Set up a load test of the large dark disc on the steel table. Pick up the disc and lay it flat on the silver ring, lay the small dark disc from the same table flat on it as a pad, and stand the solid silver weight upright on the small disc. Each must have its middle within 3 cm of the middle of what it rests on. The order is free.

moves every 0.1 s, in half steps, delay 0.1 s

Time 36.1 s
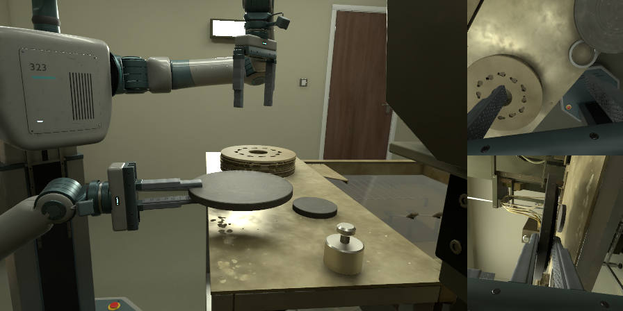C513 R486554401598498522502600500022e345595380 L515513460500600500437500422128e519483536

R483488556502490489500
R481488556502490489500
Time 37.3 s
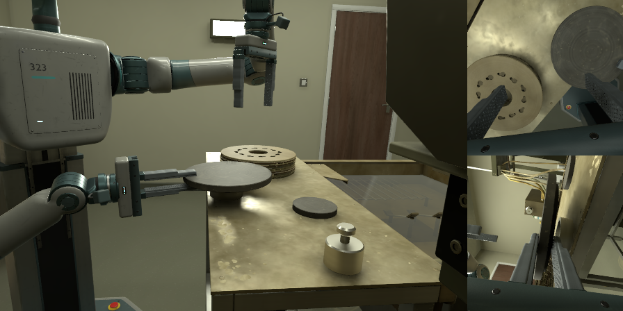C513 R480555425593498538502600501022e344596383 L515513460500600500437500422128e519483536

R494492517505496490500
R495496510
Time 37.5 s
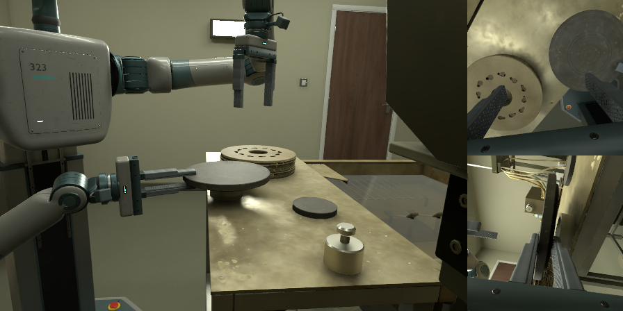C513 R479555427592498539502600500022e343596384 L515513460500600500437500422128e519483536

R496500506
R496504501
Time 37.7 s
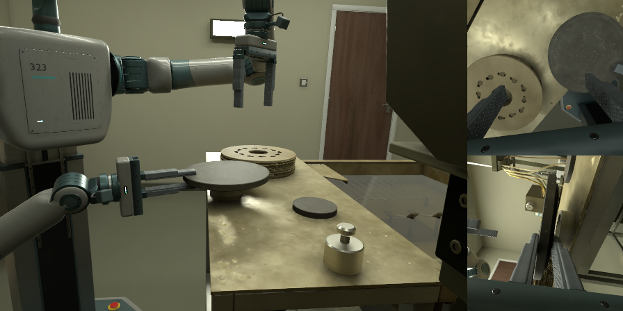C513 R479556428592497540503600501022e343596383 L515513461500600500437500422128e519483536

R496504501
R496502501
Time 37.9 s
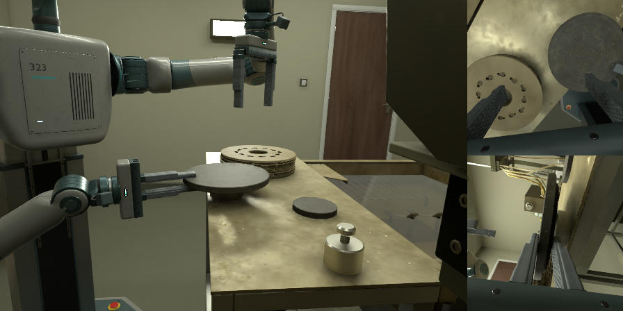C513 R479557428592497539502600501022e343596384 L515513460500600500437500422128e519483536

R496502501
R496498501503500492500
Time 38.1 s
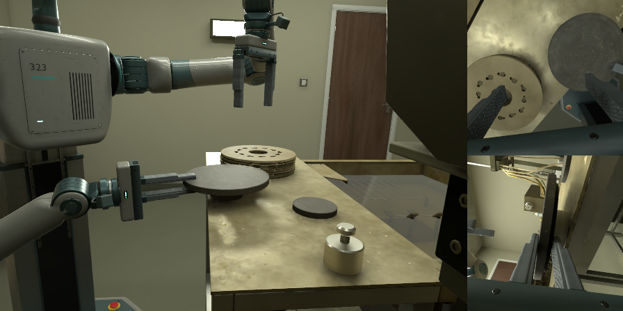C513 R479559428592497539502600501022e342596383 L515513460500600500437500422128e519483536

R497496503
R497494503503500492500
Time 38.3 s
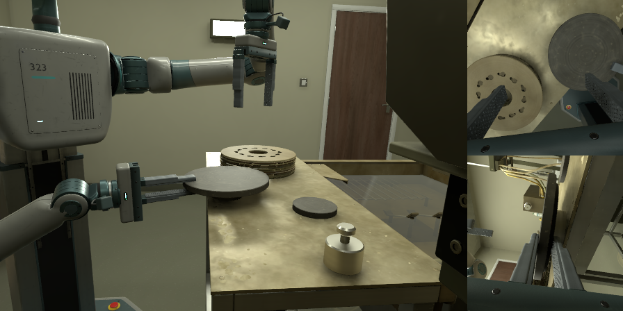C513 R479560428592498539502600501022e342596383 L515513460500600500437500422128e519483536

hold
hold
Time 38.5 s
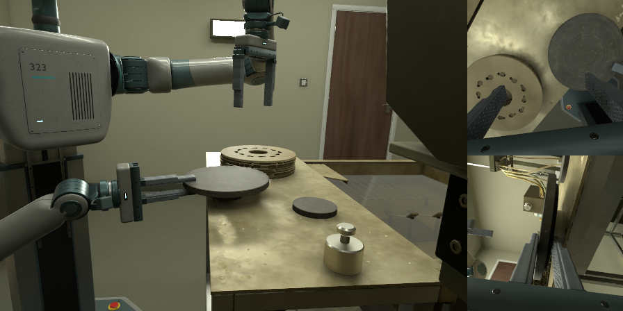C513 R479560428592497539502600501022e341596384 L515513460500600500437500422128e519483536

R499498503497498503515
R499498503498498505540
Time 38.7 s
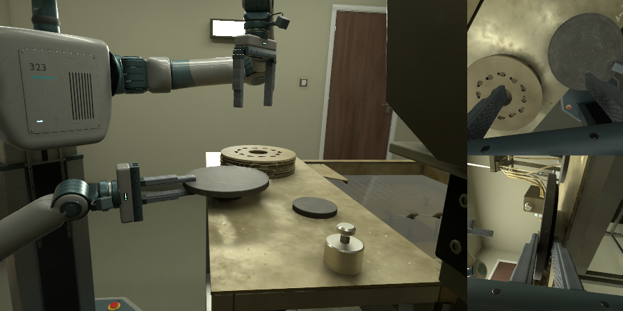C513 R479560428592497539502600501022e341596384 L515513460500600500437500422128e519483536

hold
hold
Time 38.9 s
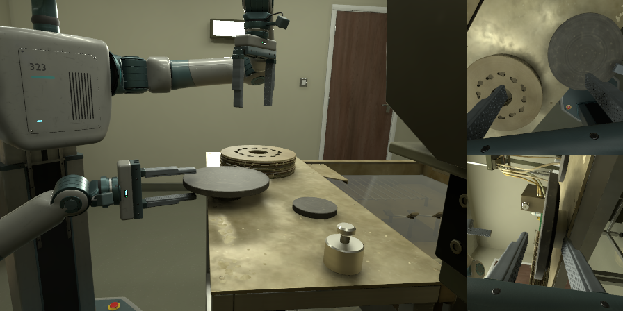C513 R479559429592500540500600500062e343596384 L515513461500600500437500422128e519483536

hold
R495500498
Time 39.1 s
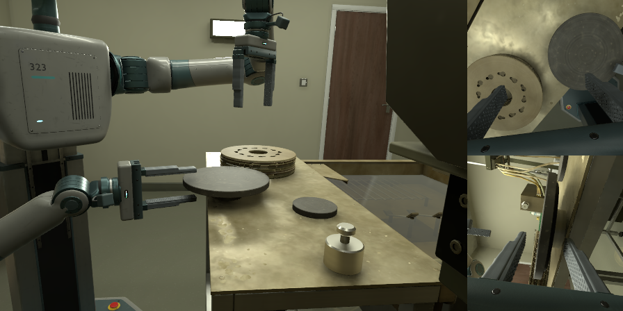C513 R479559429592500540500600500062e343596384 L515513461500600500438500422128e519483536

R490498495
R481498490500500500505
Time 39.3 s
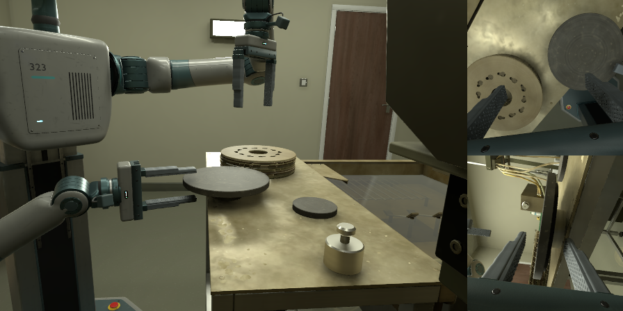C513 R479560428592500540500600500062e343596383 L515513460500600500437500422128e519483536

R469498482
R460498474500500500504
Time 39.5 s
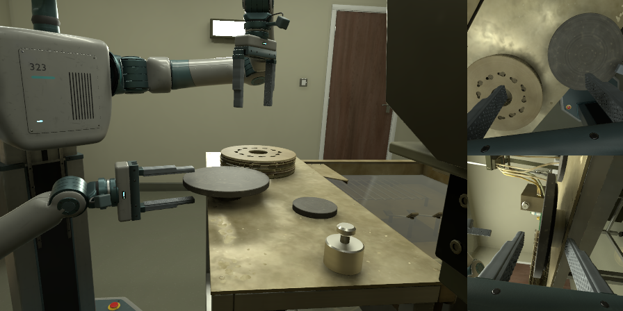C513 R478560428592500540500600500067e342596383 L515513461500600500437500422128e519483536

R449498468
R444496466500500500504
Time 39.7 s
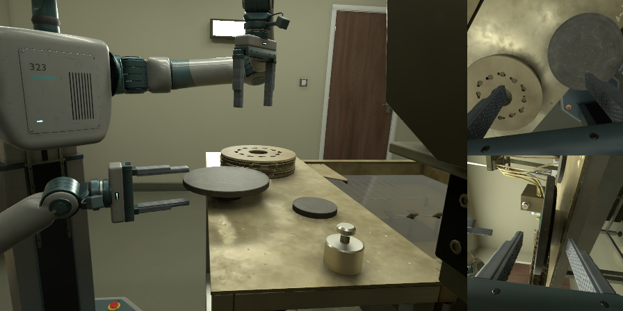C513 R474560425592500540500600500071e338595380 L515513460500600500437500422128e519483536

R441498463
R441498463500500500503
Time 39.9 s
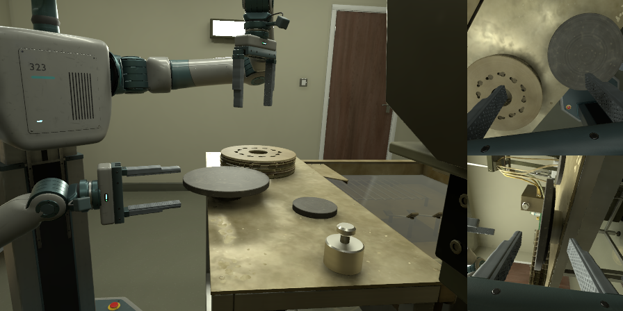C513 R469559422592500540500600500075e333594377 L515513460500600500437500422128e519483536

R443500464
R449498468
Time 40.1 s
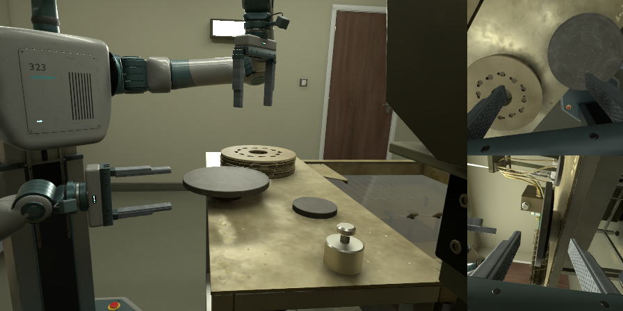C513 R465560419592501540499600500078e328592373 L515513460500600500437500422128e519483536

R458498475
R469498482
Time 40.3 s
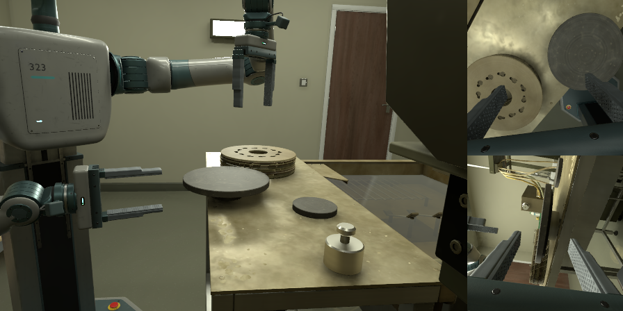C513 R460560416592501540499600500078e322589370 L515513460500600500437500422128e519483536

R481498490
R492498495499500498503
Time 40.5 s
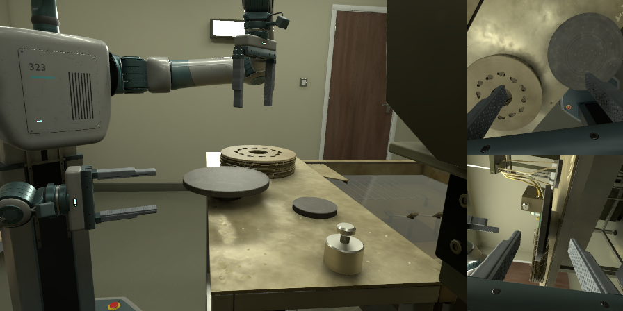C513 R458559415592501540499600500078e319587368 L515513460500600500437500422128e519483536

hold
hold
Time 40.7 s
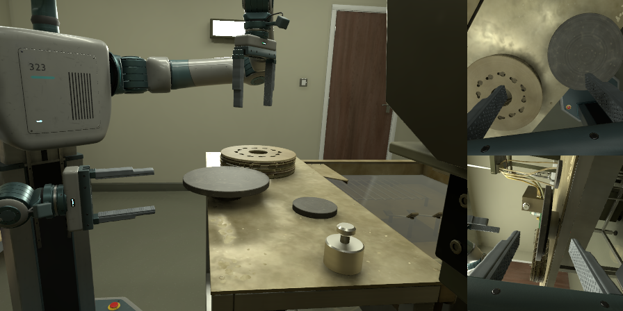C513 R457559414592500540500600500081e318587367 L515513460500600500437500422128e519483536

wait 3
L500500494
L506502487e501488491
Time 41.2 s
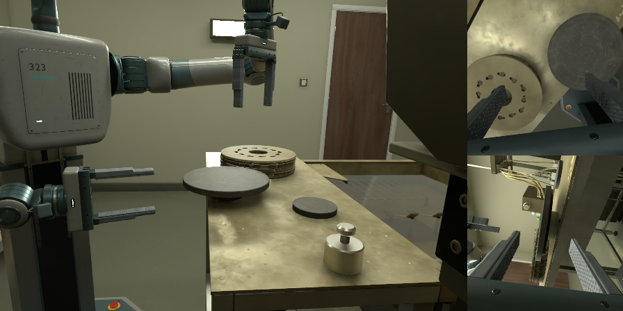C513 R458559414592500540500600500081e318586366 L515513460500600500437500422128e519483536

L515506477e501482487
L522506468e502476482
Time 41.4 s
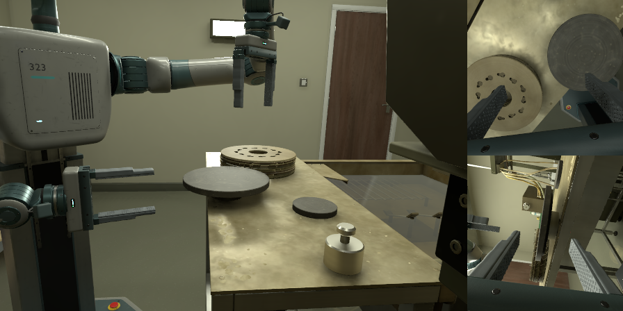C513 R458559414592500540500600500081e318586366 L516514460500600500437500422128e519483536

L529510457e503470473
L534514449e502462467
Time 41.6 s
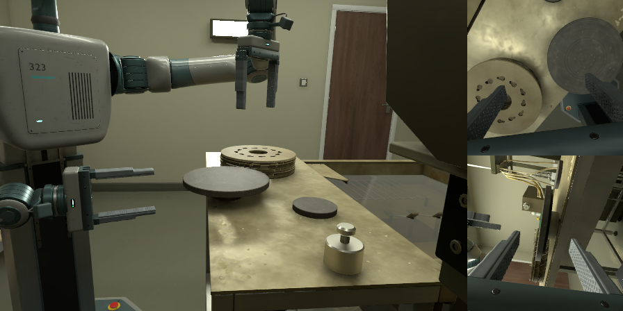C513 R458560414592500540500600500081e318586366 L518514457500600500437500422128e519481535

L541520439e502458461
L545522434e505470451
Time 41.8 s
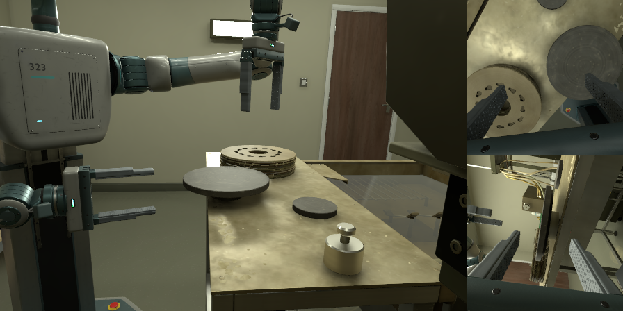C513 R458559414592500540500600500081e318586366 L521516453499600500437500422128e520478532

L551526427e509488439
L556530423e511502427
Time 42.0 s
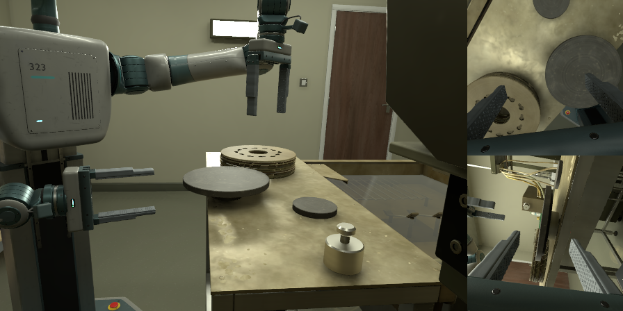C513 R458560414592500540500600500081e318586366 L525518447499600501437500422128e520475528

L559538420e511512423
L561546417e510516415
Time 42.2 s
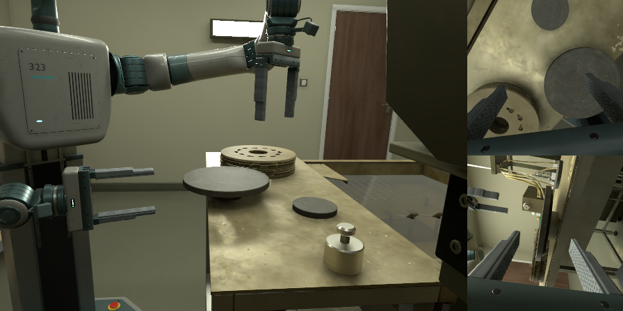C513 R458559414592500540500600500081e318586367 L530520441499600500437500422128e521474522

L559552418
R496498501 L557560419
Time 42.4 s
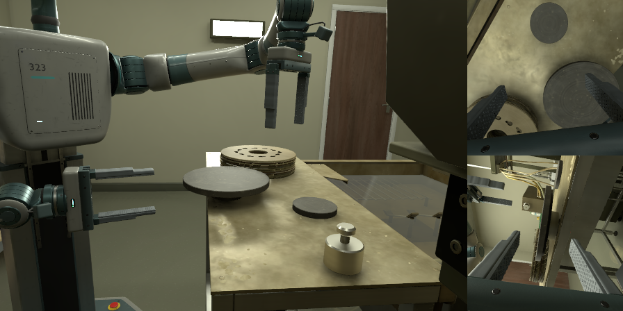C513 R458559414592500540500600500081e318586367 L535524434499600501437500422128e522475515

L553570426
L547580433
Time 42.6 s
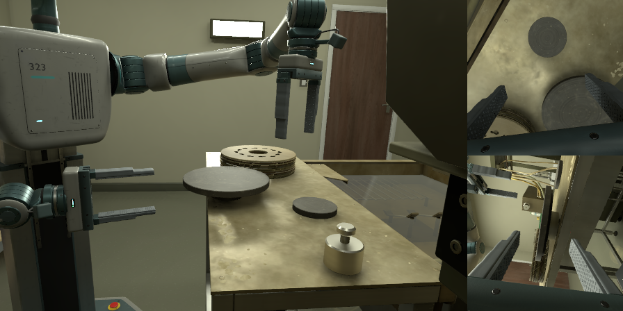C513 R458559414592500540500600500081e318586367 L540529427499600501437500422128e522477508

L538588447
L527592460
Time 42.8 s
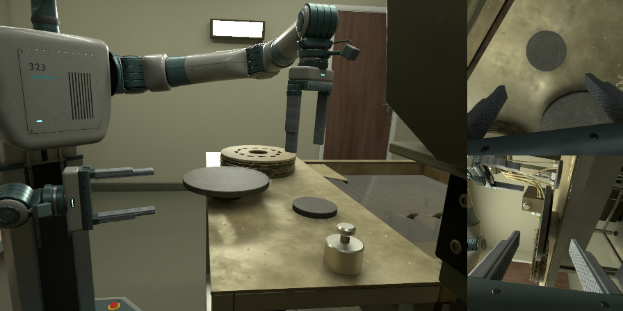C513 R457559414592500540500600500081e318586367 L545536421499600501438500422128e523481502

L518594474e500544472
L511592483e500548483
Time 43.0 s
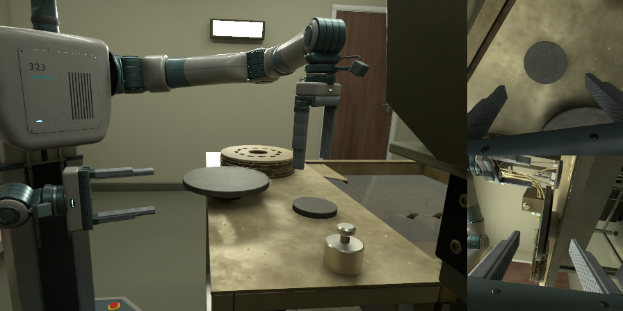C513 R457559414592500540500600500081e318586367 L548544417499600501438500422128e523485497

L505586492e501550487
L502576495e499552496
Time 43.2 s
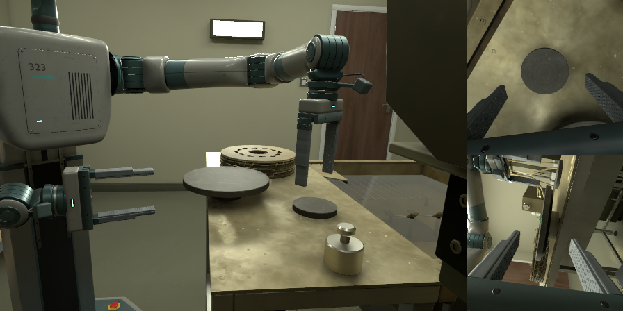C513 R457559414592500540500600500081e318586367 L549552415500600501437500422128e523488496

L499566498499500498500
L498554501
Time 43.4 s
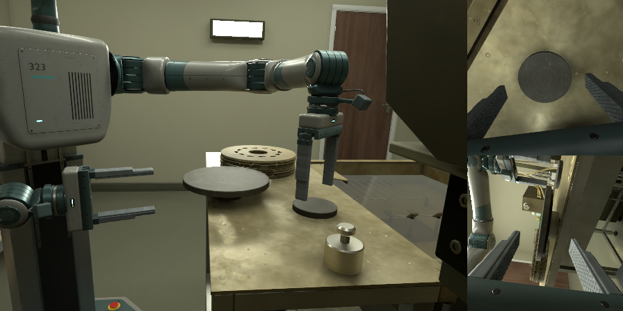C513 R457559414592500540500600500081e318586367 L550559414500600500437500422128e523493495

L498540501
L496528501
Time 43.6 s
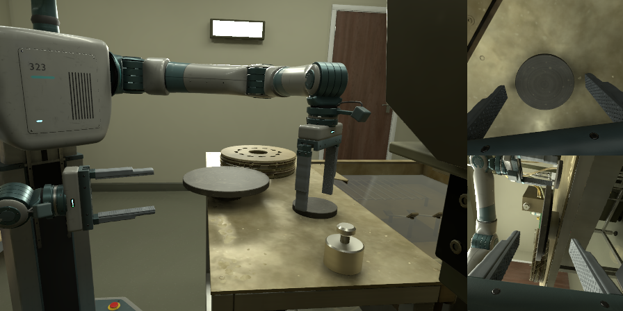C513 R457559414592500540500600500081e318586367 L550564414500600500437500422128e523496495

L498514501
hold
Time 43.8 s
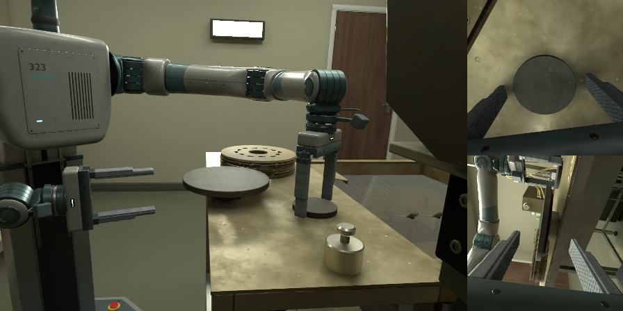C513 R457559414592500540500600500081e318586367 L550568414500600500437500422128e523498495

hold
hold
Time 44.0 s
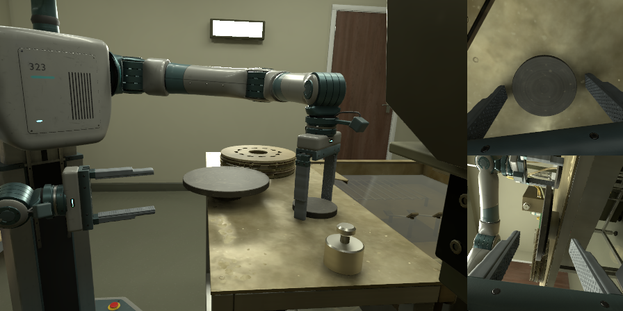C513 R457559414592500540500600500081e318586367 L550568414500600500437500422128e523498495

hold
hold
L496496501
L496494501
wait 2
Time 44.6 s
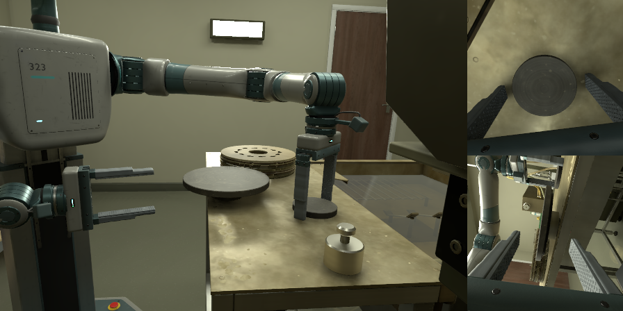C513 R457559414592500540500600500081e318586367 L549568414500600500437500422128e523498495

hold
L498498501500500500460
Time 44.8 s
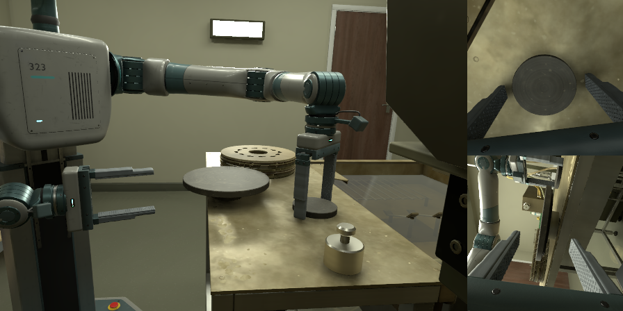C513 R457559414592500540500600500081e318586367 L549568414500600500437500422128e523498495

L496498501500500500460
L496498501500500500460
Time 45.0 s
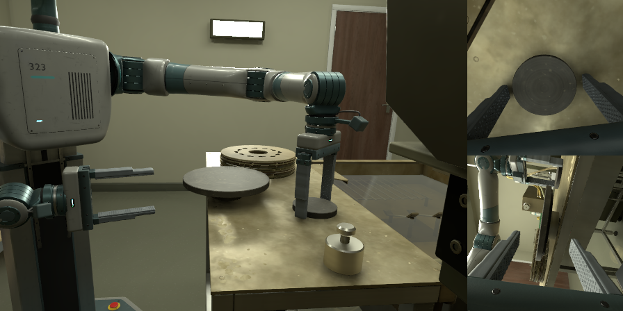C513 R457559414592500540500600500081e318586367 L550568414500600500437500422104e523498495

L496498501500500500490
L498498501500500500490
L498498501500500500490
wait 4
L499494503
L499490503
L499482503
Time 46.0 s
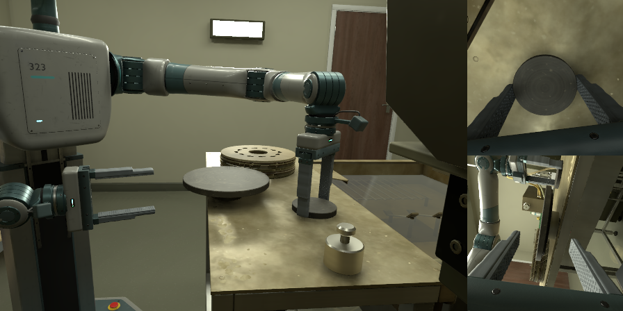C513 R457559414592500540500600500081e318586367 L549568414500600500437500422099e523498495

L496474501
L496466501
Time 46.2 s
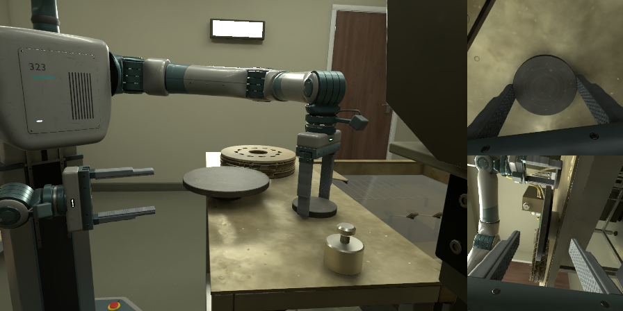C513 R457559414592500540500600500081e318586367 L550567414500600500437500422099e523498496

L494460502
L493454503
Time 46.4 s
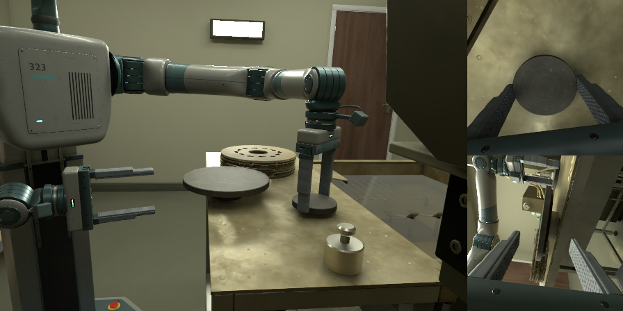C513 R457559414592500540500600500081e318586367 L549565415500600500437500422099e523497496

L489450504
L481448507
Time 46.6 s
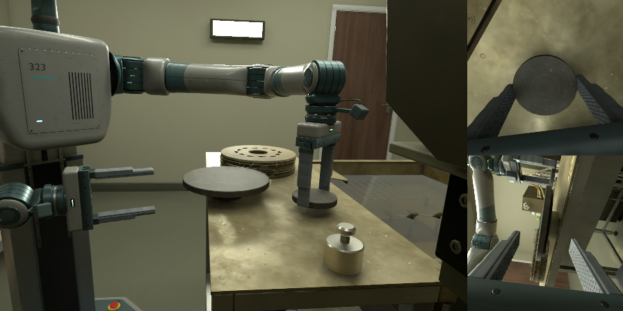C513 R457559414592500540500600500081e318586367 L549561415500600500437500422099e523495496

L474446510e501472508
L463450516e501470519
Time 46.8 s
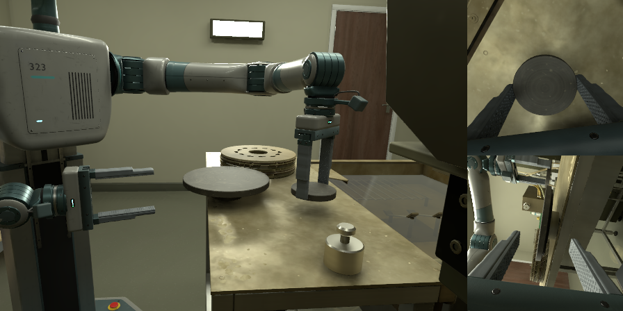C513 R457559414592500540500600500081e318586367 L548557415500600500438500422099e523493497

L456454519
L445460523
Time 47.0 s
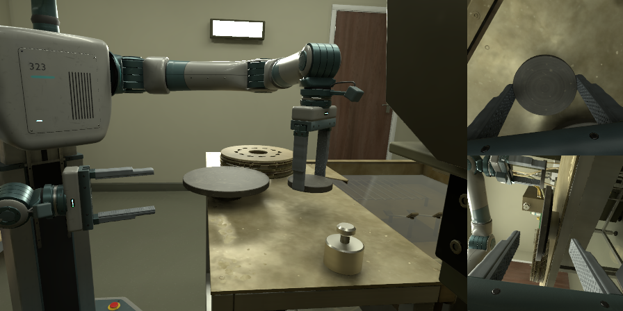C513 R457559414592500540500600500081e318586367 L545553416500600500438500422099e523490499

L441464525
L435470527
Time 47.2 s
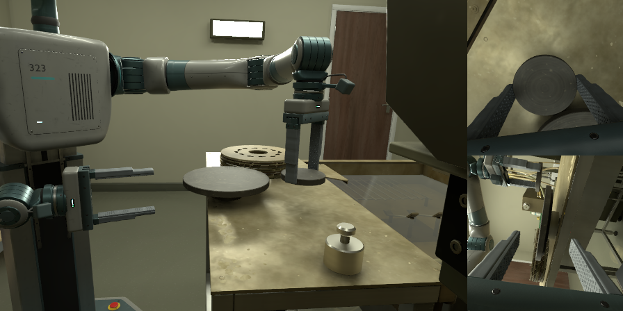C513 R457559414592500540500600500081e318587367 L541550418501600500438500422099e523488501

L432476528
L430482529
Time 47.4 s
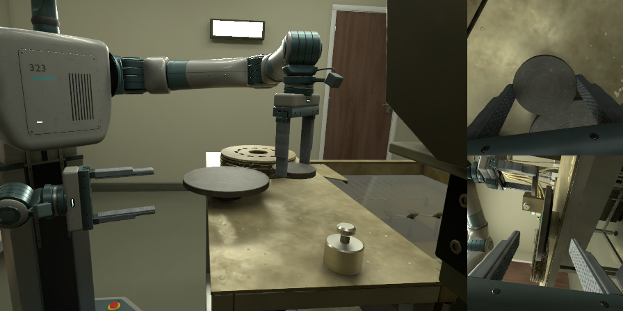C513 R457559414592500540500600500081e318587367 L536547420501600500437500422099e523488504

L428486530
L428490530
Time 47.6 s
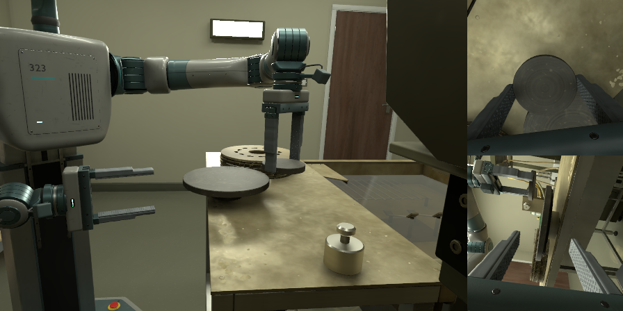C513 R457559414592500540500600500081e318587367 L530546422501600500438500422099e523487507

L428494530
L428498530
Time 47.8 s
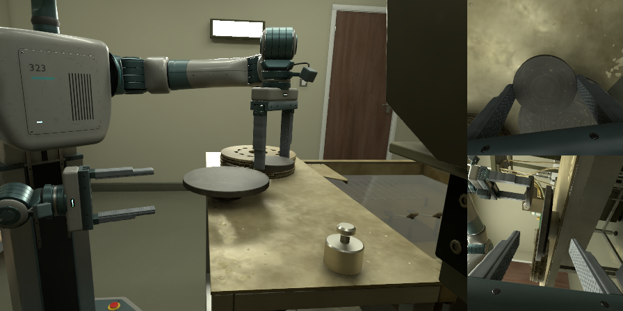C513 R457559414592500540500600500081e318587367 L524545425501600500438500422099e523487510

L430502529e500498522
L432504528e499498515
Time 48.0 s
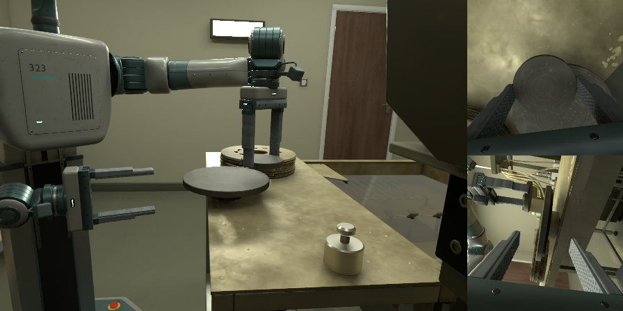C513 R457559414592500540500600500081e318587367 L518545427501600500438500422099e523487512

L436506529e499496513
L440510527
